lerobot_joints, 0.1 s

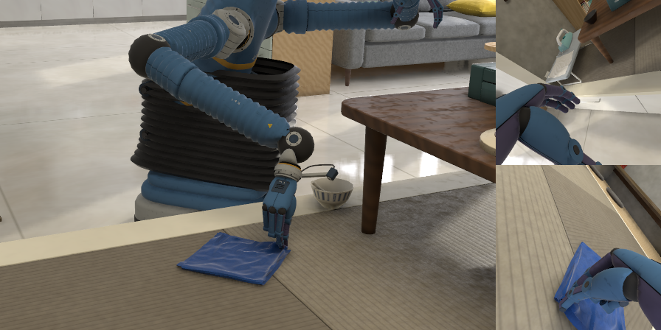R joints 79 95 -69 84 55 -72 99, 561 -1001 25, 0 -2 -100, -11 -99 2, 0, tips 16 26 144, 16 42 143, 6 38 69, -9 36 58. L joints 120 21 -58 114 62 -116 76, 703 -28 426, 0 0 -100, -100 0 0, 116, tips 15 27 139, 23 -111 142, 6 -111 142, -10 -112 137. Torso joints 9. Camera 993 -2520 749, -31 90 -32, 94 33 2
{"right_j1.pos": 79.4, "right_j2.pos": 94.6, "right_j3.pos": -68.6, "right_j4.pos": 83.7, "right_j5.pos": 54.8, "right_j6.pos": -71.7, "right_j7.pos": 98.6, "right_grip.pos": 0, "right_thumb_x.pos": 16.3, "right_thumb_y.pos": 26.5, "right_thumb_z.pos": 144.4, "right_index_x.pos": 15.8, "right_index_y.pos": 42.3, "right_index_z.pos": 142.5, "right_middle_x.pos": 6.3, "right_middle_y.pos": 37.6, "right_middle_z.pos": 69.0, "right_ring_x.pos": -8.8, "right_ring_y.pos": 35.8, "right_ring_z.pos": 57.8, "left_j1.pos": 120.5, "left_j2.pos": 21.3, "left_j3.pos": -57.7, "left_j4.pos": 113.6, "left_j5.pos": 62.1, "left_j6.pos": -116.2, "left_j7.pos": 75.8, "left_grip.pos": 100, "left_thumb_x.pos": 15.2, "left_thumb_y.pos": 26.8, "left_thumb_z.pos": 138.8, "left_index_x.pos": 23.0, "left_index_y.pos": -110.9, "left_index_z.pos": 142.2, "left_middle_x.pos": 6.0, "left_middle_y.pos": -110.9, "left_middle_z.pos": 142.1, "left_ring_x.pos": -10.5, "left_ring_y.pos": -111.6, "left_ring_z.pos": 137.4, "t1.pos": 9.1}

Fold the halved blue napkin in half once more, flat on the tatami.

{"right_j1.pos": 79.6, "right_j2.pos": 94.9, "right_j3.pos": -68.2, "right_j4.pos": 83.5, "right_j5.pos": 55.0, "right_j6.pos": -71.9, "right_j7.pos": 97.9, "right_grip.pos": 0, "right_thumb_x.pos": 15.1, "right_thumb_y.pos": 35.6, "right_thumb_z.pos": 144.3, "right_index_x.pos": 17.1, "right_index_y.pos": 33.6, "right_index_z.pos": 138.6, "right_middle_x.pos": 6.7, "right_middle_y.pos": 37.2, "right_middle_z.pos": 67.1, "right_ring_x.pos": -8.8, "right_ring_y.pos": 35.8, "right_ring_z.pos": 57.7, "left_j1.pos": 120.4, "left_j2.pos": 21.3, "left_j3.pos": -57.8, "left_j4.pos": 113.6, "left_j5.pos": 62.1, "left_j6.pos": -116.2, "left_j7.pos": 75.8, "left_grip.pos": 100, "left_thumb_x.pos": 15.2, "left_thumb_y.pos": 26.8, "left_thumb_z.pos": 138.8, "left_index_x.pos": 23.0, "left_index_y.pos": -110.9, "left_index_z.pos": 142.2, "left_middle_x.pos": 6.0, "left_middle_y.pos": -110.9, "left_middle_z.pos": 142.1, "left_ring_x.pos": -10.5, "left_ring_y.pos": -111.6, "left_ring_z.pos": 137.4, "t1.pos": 9.1}
